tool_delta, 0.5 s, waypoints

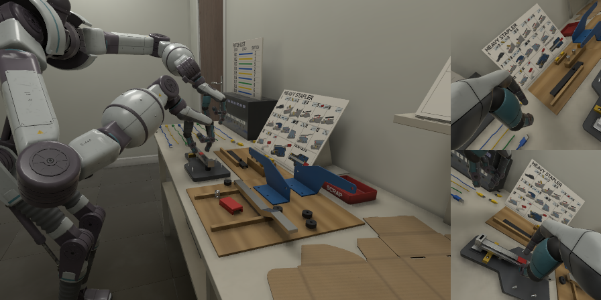R -91 305 1007, 6 100 1, 95 -6 30, 13, tips 21 35 153, 23 81 155, 9 55 92. L -46 250 1257, 0 100 1, -100 0 3, 13, tips 22 -35 154, 23 -81 155, 9 -54 93. Camera 385, 0 30 96, 100 0 0

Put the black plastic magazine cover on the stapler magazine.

R499503470500500500501t500500500i500501500m500500500 L500500500500500500501t500500500i500500500m500500500
